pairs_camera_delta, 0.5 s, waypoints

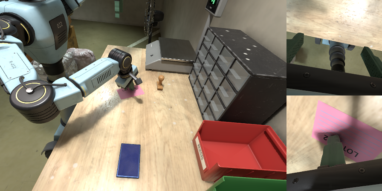R -59 -39 726, 15 48 86, -51 78 -35, 0. L -127 -440 746, -10 73 67, -3 67 -74, 110. Camera 484, 9 -73 -68

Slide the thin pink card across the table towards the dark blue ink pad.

R: position x=-24 y=+45 z=-41 rotation rx=-0.9 ry=-0.5 rz=+0.4 | L: position x=+1 y=+1 z=-1 rotation rx=+0.1 ry=+0.0 rz=+0.0
